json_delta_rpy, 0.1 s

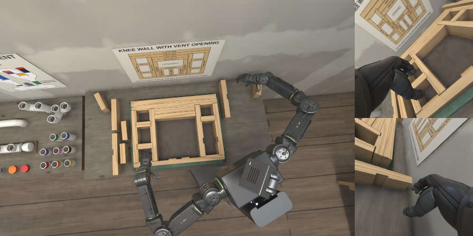R 542 -394 154, 0 0 -100, 84 54 0, 48, tips 12 9 105, 18 70 105, 4 70 105, -11 70 102, -23 72 91. L 383 421 249, 0 -1 -100, -88 48 0, 48, tips 13 -9 104, 18 -70 105, 3 -69 105, -10 -70 102, -23 -72 92. Base. Camera 311 263 1460, 18 -9 -98, -49 -87 0

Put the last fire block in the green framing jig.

{"right": {"position": {"x": -12.8, "y": -20.6, "z": -0.3}, "rotation": {"roll": 0.0, "pitch": -0.1, "yaw": 2.9}, "grip": 0.60}, "left": {"position": {"x": 0.0, "y": -0.3, "z": 0.1}}}
